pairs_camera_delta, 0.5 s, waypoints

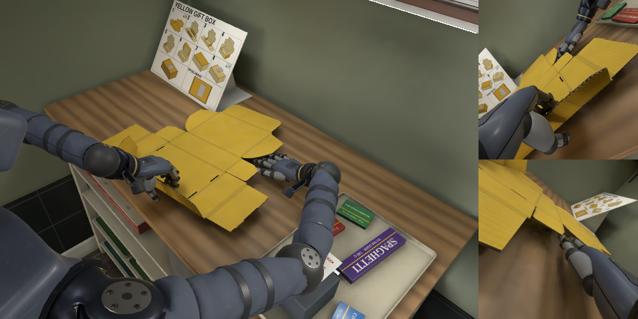R 109 82 1126, -19 58 79, -56 -73 39, 28, tips 55 104 74, 27 143 97, 4 151 105, -18 145 98, -40 123 85. L -194 85 989, 8 68 73, -72 55 -43, 32, tips 15 -23 124, 21 -69 125, 4 -69 125, -12 -70 121, -27 -71 109. Base. Camera 1653, 3 -75 -66

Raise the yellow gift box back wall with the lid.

R: position x=+0 y=+0 z=+0 grip=+1 thumb thumb_x=+0 thumb_y=+0 thumb_z=+0 index index_x=+0 index_y=+0 index_z=+0 middle middle_x=+0 middle_y=+2 middle_z=-3 ring ring_x=+0 ring_y=+0 ring_z=+0 little little_x=+0 little_y=+0 little_z=+0 | L: position x=-6 y=+6 z=+6 rotation rx=-5.7 ry=-5.3 rz=+3.3 grip=+60 thumb thumb_x=+0 thumb_y=+32 thumb_z=-1 index index_x=+0 index_y=-34 index_z=-1 middle middle_x=+0 middle_y=-34 middle_z=+0 ring ring_x=+0 ring_y=-32 ring_z=+0 little little_x=+0 little_y=-30 little_z=-5 | base forward=+0 left=+0 turn_left=+0.0
